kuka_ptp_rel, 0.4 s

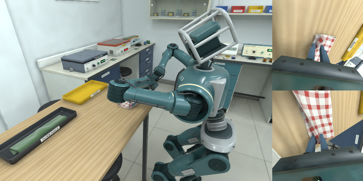R joints 110 39 -112 135 -118 77 11, 411 -122 27, 53 0 -85, 85 -2 53, 16. L joints 104 26 -104 127 64 -83 14, 413 56 29, 53 -1 -85, 85 -1 53, 16. Torso joints 255. Base. Camera 11 843 578, 38 -80 -46, -90 -43 0

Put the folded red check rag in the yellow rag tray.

R: PTP_REL {A1 2.09, A2 1.08, A3 3.92, A4 2.46, A5 9.87, A6 2.04, A7 2.35}
L: PTP_REL {A1 2.79, A2 0.40, A3 3.03, A4 2.19, A5 9.73, A6 -0.85, A7 -3.93}
SET_torso({t1 -1.0})
